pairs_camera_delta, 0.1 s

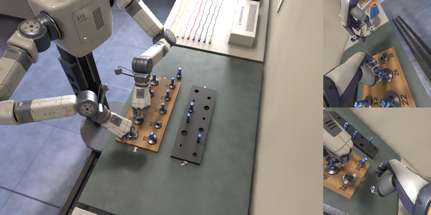R -147 108 984, 0 58 82, 97 21 -15, 36, tips 14 21 124, 24 72 125, 6 72 125, -9 40 66, -21 39 59. L -105 22 1114, -2 59 81, 6 -81 59, 10, tips 16 -34 124, 23 -60 125, 6 -58 125, -10 -43 55, -22 -41 51. Camera 1009, 0 -58 -82

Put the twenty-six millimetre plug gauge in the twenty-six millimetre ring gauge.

R: position x=+0 y=+0 z=+0 grip=+1 thumb thumb_x=+0 thumb_y=+0 thumb_z=+0 index index_x=+0 index_y=+1 index_z=+0 middle middle_x=+0 middle_y=+1 middle_z=+0 ring ring_x=+0 ring_y=+0 ring_z=+0 little little_x=+0 little_y=+0 little_z=+0 | L: position x=-3 y=+1 z=+1 rotation rx=-0.1 ry=+1.2 rz=-0.8 grip=-10 thumb thumb_x=+1 thumb_y=-12 thumb_z=-3 index index_x=-1 index_y=+6 index_z=-2 middle middle_x=+0 middle_y=+5 middle_z=-2 ring ring_x=+0 ring_y=+0 ring_z=+0 little little_x=+0 little_y=+0 little_z=+0
